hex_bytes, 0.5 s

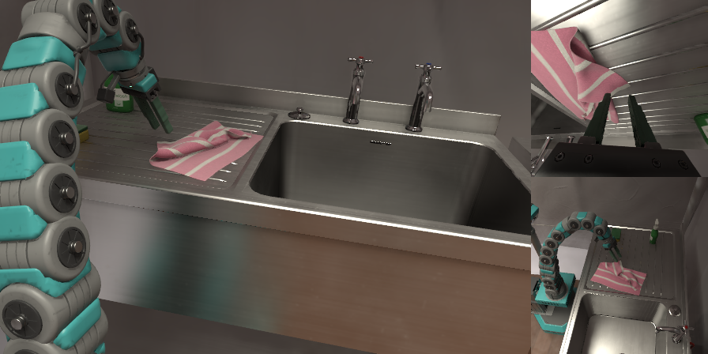R -218 313 902, 27 88 40, -83 0 56, 32. Camera 1259, 3 43 90, 100 -7 0

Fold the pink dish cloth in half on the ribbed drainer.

89589899E8318A685D999
